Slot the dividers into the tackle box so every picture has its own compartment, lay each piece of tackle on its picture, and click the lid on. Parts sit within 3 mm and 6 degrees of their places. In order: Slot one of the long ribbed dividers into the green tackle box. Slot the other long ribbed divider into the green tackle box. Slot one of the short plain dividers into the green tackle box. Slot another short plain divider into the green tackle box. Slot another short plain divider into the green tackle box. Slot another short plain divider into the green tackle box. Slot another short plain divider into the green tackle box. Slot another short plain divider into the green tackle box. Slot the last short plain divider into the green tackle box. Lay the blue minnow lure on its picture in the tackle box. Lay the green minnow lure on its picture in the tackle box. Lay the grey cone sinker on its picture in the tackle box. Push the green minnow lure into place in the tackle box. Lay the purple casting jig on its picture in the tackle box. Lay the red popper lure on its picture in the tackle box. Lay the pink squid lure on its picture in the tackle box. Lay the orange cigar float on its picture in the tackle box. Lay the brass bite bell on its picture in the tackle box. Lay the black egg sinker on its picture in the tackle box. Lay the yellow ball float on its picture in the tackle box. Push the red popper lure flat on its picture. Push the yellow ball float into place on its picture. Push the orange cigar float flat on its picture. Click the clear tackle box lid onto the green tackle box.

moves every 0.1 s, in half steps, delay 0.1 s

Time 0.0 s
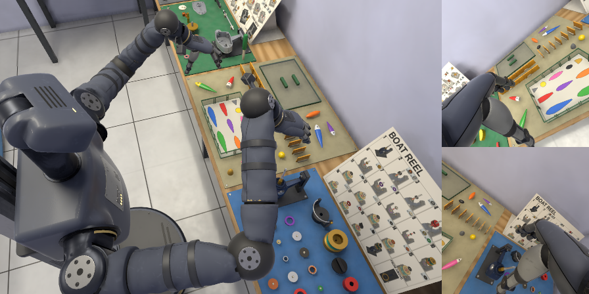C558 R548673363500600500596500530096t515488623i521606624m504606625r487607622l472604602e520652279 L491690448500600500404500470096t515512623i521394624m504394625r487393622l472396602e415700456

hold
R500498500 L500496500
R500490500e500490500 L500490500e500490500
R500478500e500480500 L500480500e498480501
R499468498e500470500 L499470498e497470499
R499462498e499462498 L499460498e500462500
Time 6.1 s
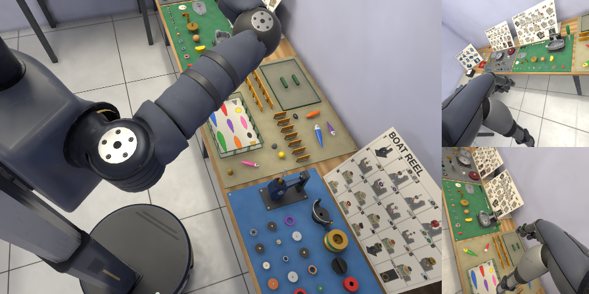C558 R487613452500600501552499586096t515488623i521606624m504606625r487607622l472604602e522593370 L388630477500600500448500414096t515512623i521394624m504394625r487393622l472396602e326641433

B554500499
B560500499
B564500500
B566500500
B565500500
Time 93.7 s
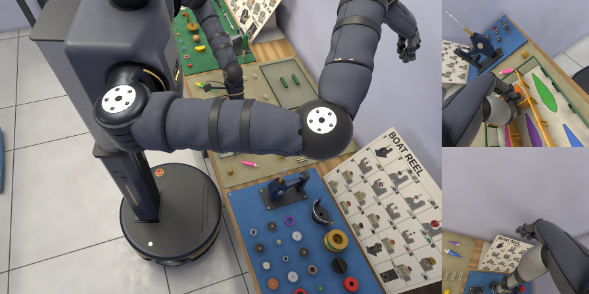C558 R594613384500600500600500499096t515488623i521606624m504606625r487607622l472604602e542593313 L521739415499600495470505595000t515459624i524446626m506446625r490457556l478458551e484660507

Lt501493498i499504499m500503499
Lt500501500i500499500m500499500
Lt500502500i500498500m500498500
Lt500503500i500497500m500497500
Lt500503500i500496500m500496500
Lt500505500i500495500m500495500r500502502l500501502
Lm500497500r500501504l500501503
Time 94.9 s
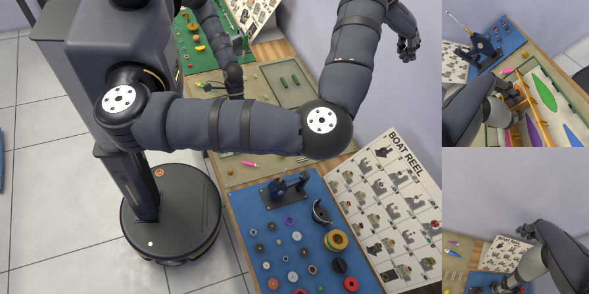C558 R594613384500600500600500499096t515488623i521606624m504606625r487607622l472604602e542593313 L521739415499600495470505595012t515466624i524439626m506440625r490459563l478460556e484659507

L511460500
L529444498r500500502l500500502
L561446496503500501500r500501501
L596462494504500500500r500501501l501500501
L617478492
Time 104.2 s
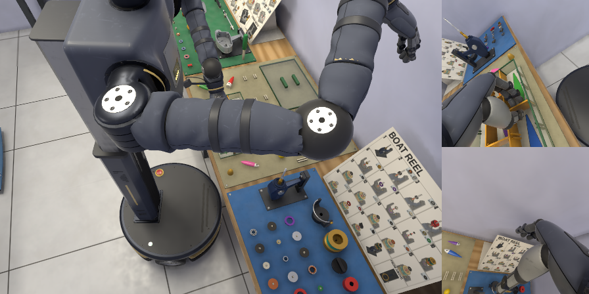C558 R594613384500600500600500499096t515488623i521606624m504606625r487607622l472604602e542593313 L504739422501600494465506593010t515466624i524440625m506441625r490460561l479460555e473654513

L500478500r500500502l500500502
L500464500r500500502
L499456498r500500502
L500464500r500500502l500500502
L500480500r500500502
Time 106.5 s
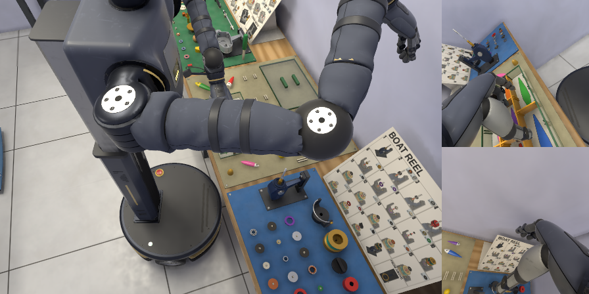C558 R594613384500600500600500499096t515488623i521606624m504606625r487607622l472604602e542593313 L504730425501600494470506595053t515499624i516405626m506456574r490460566l479461560e475646517

L499502565500532500500t500489484i500512484
L498502563500532500500t501490488i501510486
L497500561500532500500t501488493i501510491
L495500560500532500500t501490498i501510497
L494502573500538500500t501488499i501510499
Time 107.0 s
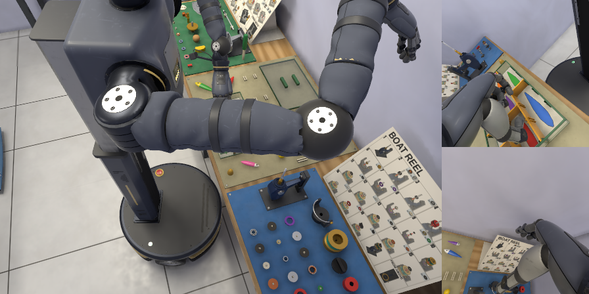C558 R594613384500600500600500499096t515488623i521606624m504606625r487607622l472604602e542593313 L503730441499600495498505600027t516482607i516424608m506456574r490460566l479461560e480631522

L494502596502550499500i501508500
L495502600500554500500
L497502589500548500500i501504500
L498502567500536500500t500505499i501505498m500500499
L497502544500524500500t500496497i502513495m500500497r500500497l500500498
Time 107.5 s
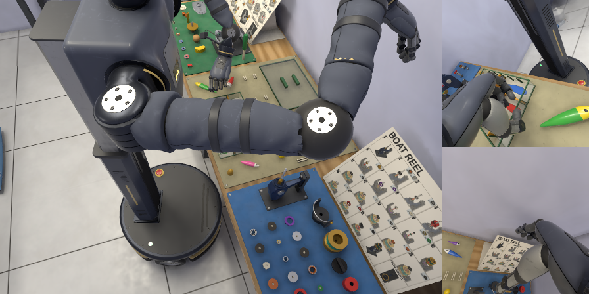C558 R594613384500600500600500499096t515488623i521606624m504606625r487607622l472604602e542593313 L502730464498600495539505592009t517470606i518435608m506456574r490460566l479461560e476626524

L498500524502512499500t500500499i500501500m499500500r500501500l500499500
L499500509t501492498i501505498m500500499r500500499l500499499
Lt501501502i499494503m500500502r500500502l500500501
Lt500501502
Lr500500501
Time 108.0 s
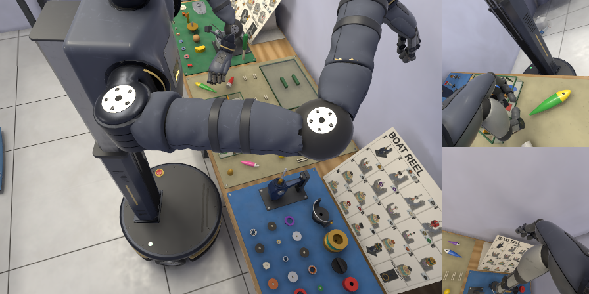C558 R594613384500600500600500499096t515488623i521606624m504606625r487607622l472604602e542593313 L502731471498600496548504587002t518466605i519442605m506457573r490460565l479460559e476625524

L498508501
L494520502
L493532503501500502500e517516494
L495542504
L499548503
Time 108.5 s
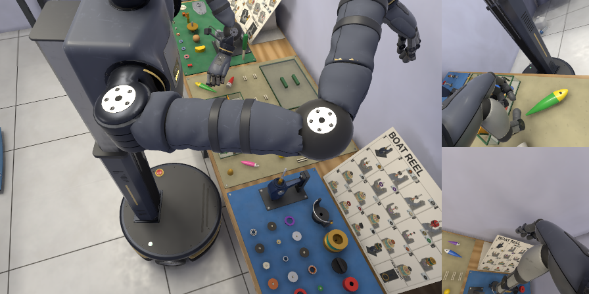C558 R594613384500600500600500499096t515488623i521606624m504606625r487607622l472604602e542593313 L500736471497600496548505587007t517469607i518437608m506457574r490460566l479461559e479628523

L498552501
L500546500
L500536500
L500524500
L500516500
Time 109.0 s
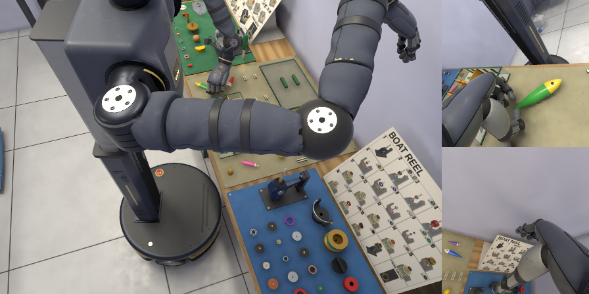C558 R594613384500600500600500499096t515488623i521606624m504606625r487607622l472604602e542593313 L500747472497600496548505587007t517469607i518437608m506457574r490460566l479461559e482635520

L500508500
hold
hold
Lt500495500i500505500
hold
Li500505500
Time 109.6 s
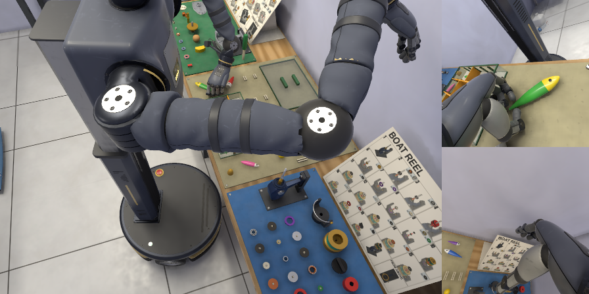C558 R594613384500600500600500499096t515488623i521606624m504606625r487607622l472604602e542593313 L500749472497600496548504587006t517469607i518438608m506457574r490460566l479461559e482637519

Li501505500
Lt500499500i501505500
Lt500503499i500501499
Lt500500498i500502498m500500499r500500498l500500499
Lt500498498m500500497r500500497l501500497
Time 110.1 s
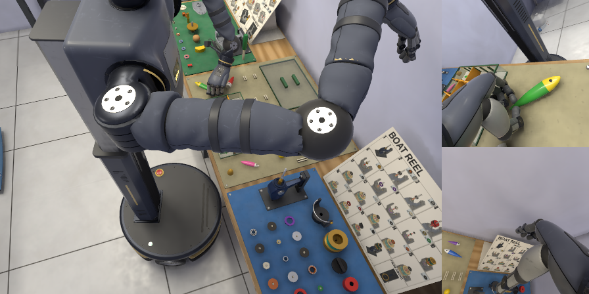C558 R594613384500600500600500499096t515488623i521606624m504606625r487607622l472604602e542593313 L500749472497600496548505587000t517465607i519444609m506457574r490460566l479461559e482637519

Li501504498
Lt501497499m500500497r500500497
Lm500500497r500500497l500500498
Lt500496499i500503499m500500497l500500498
Li500504499m500500497r500500497l500500498
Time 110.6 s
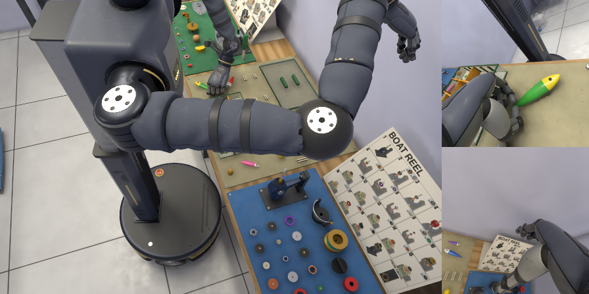C558 R594613384500600500600500499096t515488623i521606624m504606625r487607622l472604602e542593313 L500749472497600496548504587000t518465606i519446607m506456570r490460562l479461556e482637519

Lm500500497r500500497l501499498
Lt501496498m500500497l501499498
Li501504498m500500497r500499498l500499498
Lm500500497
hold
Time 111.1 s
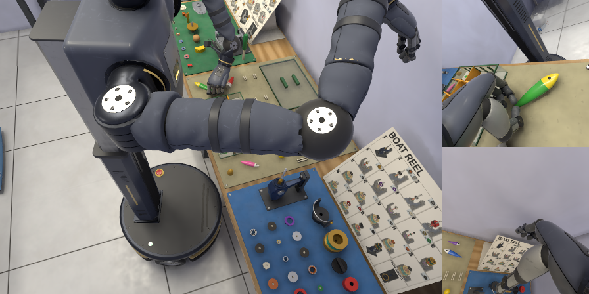C558 R594613384500600500600500499096t515488623i521606624m504606625r487607622l472604602e542593313 L500749472497600496548504587000t518464606i519446608m507456565r491460558l479460553e482637519

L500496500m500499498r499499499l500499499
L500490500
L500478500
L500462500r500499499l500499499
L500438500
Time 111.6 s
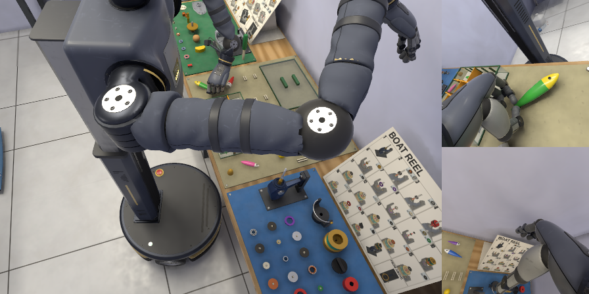C558 R594613384500600500600500499096t515488623i521606624m504606625r487607622l472604602e542593313 L500747472497600496548504587000t518464606i519446608m507455563r490459557l478459552e482635520

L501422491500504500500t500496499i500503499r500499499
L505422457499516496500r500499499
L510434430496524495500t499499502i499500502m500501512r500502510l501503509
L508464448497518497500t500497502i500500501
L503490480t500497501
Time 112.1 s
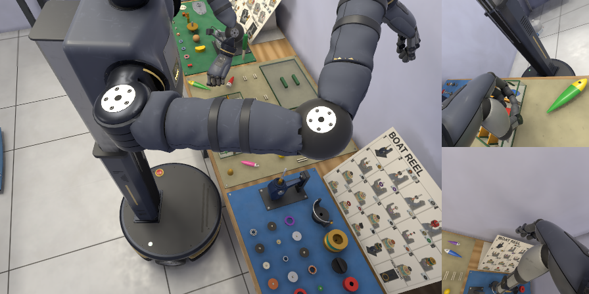C558 R594613384500600500600500499096t515488623i521606624m504606625r487607622l472604602e542593313 L501728464500600495557504582000t518461605i519449607m507456565r490458558l478459552e479627523

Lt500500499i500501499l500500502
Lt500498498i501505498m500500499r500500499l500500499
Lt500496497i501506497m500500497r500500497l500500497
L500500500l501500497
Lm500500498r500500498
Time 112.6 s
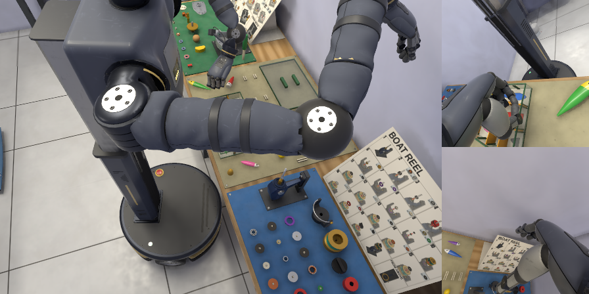C558 R594613384500600500600500499096t515488623i521606624m504606625r487607622l472604602e542593313 L502727461500600495559504580000t517460606i519449608m507457572r490460564l479461558e480627523

L500496500t501498498i501501498
L500490500t500503500i499494500m500500501r500500501l500500501
L500488500t500508500i498489500m499500502r500500502l500500502
L499490498t500509501i498489500m499500503
L500492500r500500502l500500502
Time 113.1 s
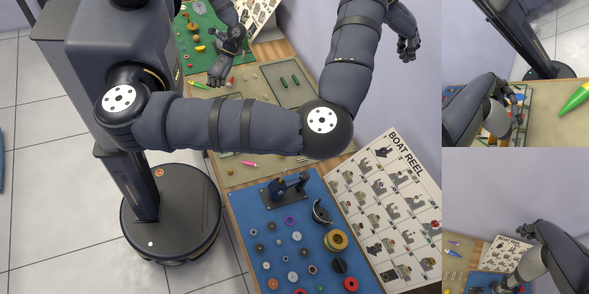C558 R594613384500600500600500499096t515488623i521606624m504606625r487607622l472604602e542593313 L502725461500600495559504580001t517465606i518442608m506457573r490460564l479461558e479626523

L500496500m500500501
hold
hold
L514500492500492500500
L534500483500482500500
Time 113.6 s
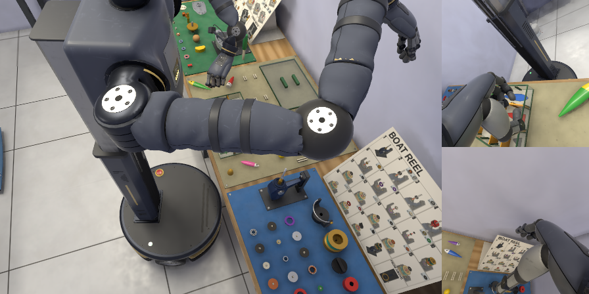C558 R594613384500600500600500499096t515488623i521606624m504606625r487607622l472604602e542593313 L502725461500600495559504581008t518469606i518437607m506457574r490460566l479461559e479626523

L558502474500468500500
L580502463500456500500
L601502451500446500500
L615502443500438500500
L623502441500432500500e551526476
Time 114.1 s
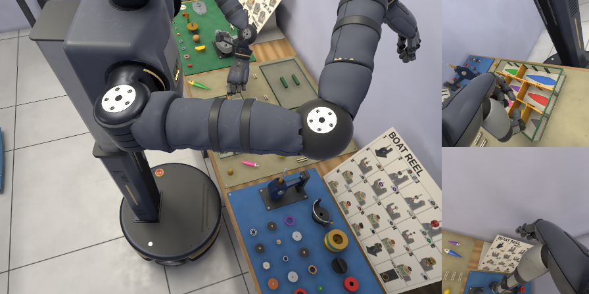C558 R594613384500600500600500499096t515488623i521606624m504606625r487607622l472604602e542593313 L523725451501600495525504597008t518469606i518437607m506457574r490460566l479461560e484631521

L624504442500432500500
L622504443500434500500
L617504443500434500500
L612504445499436498500e555530458
L608504446501440497500e537554452
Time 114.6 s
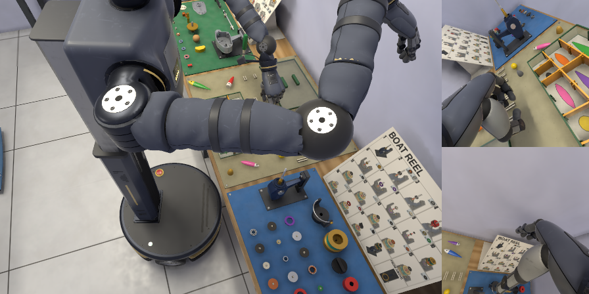C558 R594613384500600500600500499096t515488623i521606624m504606625r487607622l472604602e542593313 L558727435502600496459504591008t518469606i518437607m506457574r490460566l479461560e502640510

L612506445501438497500e529572442
L618508445501434497500e534578425
L624506444499432498500
L624508442500430500500
L624510442502430499500
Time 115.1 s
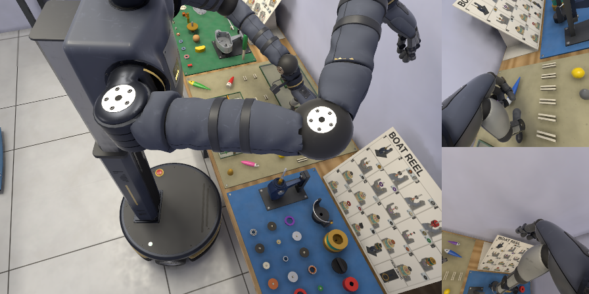C558 R594613384500600500600500499096t515488623i521606624m504606625r487607622l472604602e542593313 L590728420503600497415504552008t518469606i518437607m506457574r490460566l479461560e513659488

L624510442503432497500
L612508447503438497500
L594508454502446499500e555494368
L569506467501460497500e546480397
L548502480503472497500
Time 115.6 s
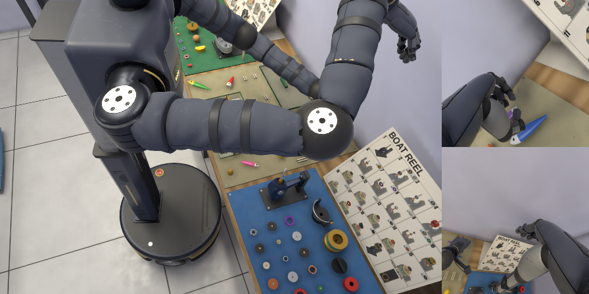C558 R594613384500600500600500499096t515488623i521606624m504606625r487607622l472604602e542593313 L615730407503600499400503506008t518469606i518437607m506457574r490460566l479461560e525664459

L526502490503484497500
hold
hold
L499500503500500500500
hold
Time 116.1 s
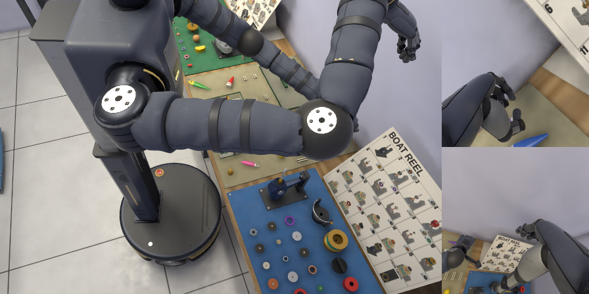C558 R594613384500600500600500499096t515488623i521606624m504606625r487607622l472604602e542593313 L620731405505600500400505496008t518469606i518437607m506457574r490460566l479461560e529661448

hold
L489502500
L474508499
L457518499
L446528499
